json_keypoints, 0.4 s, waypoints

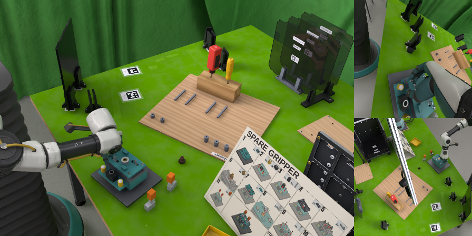R 310 -373 112, -9 -18 -98, 59 78 -20, 27, tips 15 26 124, 23 70 125, 7 67 125, -10 40 66, -21 39 59. Base. Camera -92 -1220 1088, 48 58 -66, 78 -62 3
{"arm": {"points": [321.4, -352.0, 229.2, 296.0, -391.8, 116.4, 324.0, -355.0, 107.0], "thumb": [15.3, 26.4, 124.3], "index": [23.2, 69.8, 124.6], "middle": [6.5, 67.4, 125.0], "ring": [-9.5, 40.2, 65.6], "little": [-21.2, 39.2, 59.5]}, "base": [0.0, 0.0, 0.000]}

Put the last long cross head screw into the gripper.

{"arm": {"points": [320.9, -351.9, 231.9, 295.4, -391.8, 119.1, 323.2, -355.3, 109.7], "thumb": [15.1, 26.8, 124.2], "index": [24.5, 69.3, 125.9], "middle": [6.6, 67.2, 125.0], "ring": [-9.6, 40.2, 65.7], "little": [-20.9, 39.4, 59.3]}, "base": [0.1, -0.1, 0.000]}
